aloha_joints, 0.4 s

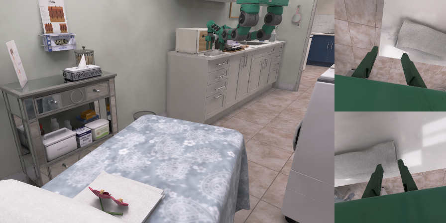R joints 14 28 42 33 137 133 118, 596 -364 169, 0 10 -99, 0 -99 -10, 38. L joints -29 40 33 33 131 133 160, 568 -74 213, 2 -1 -100, 1 -100 1, 60. Torso joints 314. Base. Camera -952 2100 528, 65 -66 -37, -71 -70 1
[-0.500, 0.705, 0.572, 0.572, 2.287, 2.317, 2.795, 0.58, 0.251, 0.493, 0.731, 0.577, 2.395, 2.315, 2.059, 0.37, 0.314, 0.000, 0.000, 0.000]

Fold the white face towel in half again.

[-0.494, 0.704, 0.592, 0.565, 2.265, 2.348, 2.767, 0.58, 0.256, 0.520, 0.704, 0.570, 2.428, 2.297, 2.070, 0.37, 0.314, 0.000, 0.000, 0.000]
